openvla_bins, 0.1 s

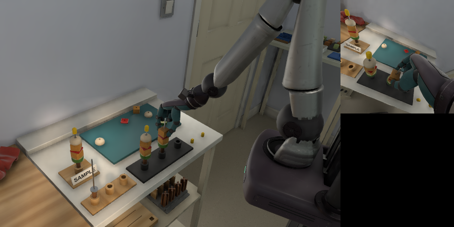R -21 55 977, -30 90 32, -73 -43 54, 19, tips 15 23 124, 15 69 126, 7 45 63, -10 43 56, -22 42 51. Camera 710, 9 -83 -55

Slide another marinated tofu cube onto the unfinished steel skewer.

128 128 128 128 128 128 61 128 128 128 128 128 128 128 127 130 128 127 129 128 127 129
